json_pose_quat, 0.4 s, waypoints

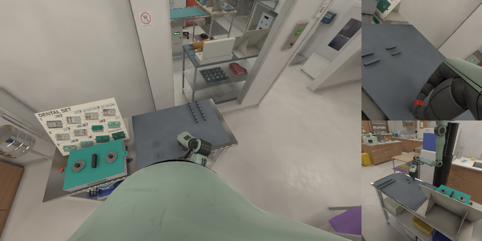R 448 -58 906, 5 2 -100, 90 43 5, 1, tips 19 41 148, 21 70 150, 8 53 86, -13 48 76. Base. Camera 102 -8 1699, 57 -6 -82, -11 -99 0
{"arm": {"position": [0.448, -0.058, 0.906], "rotation": [0.013, 0.533, 0.846, 0.022], "gripper": 0.001, "thumb": [0.019, 0.041, 0.148], "index": [0.021, 0.070, 0.150], "middle": [0.008, 0.053, 0.086], "ring": [-0.013, 0.048, 0.076]}, "base": [0.000, 0.000, 0.000]}

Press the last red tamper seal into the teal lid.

{"arm": {"position": [0.451, -0.028, 0.966], "gripper": 0.000, "thumb": [0.021, 0.058, 0.143], "index": [0.024, 0.054, 0.144], "middle": [0.008, 0.053, 0.079], "ring": [-0.013, 0.050, 0.071]}}
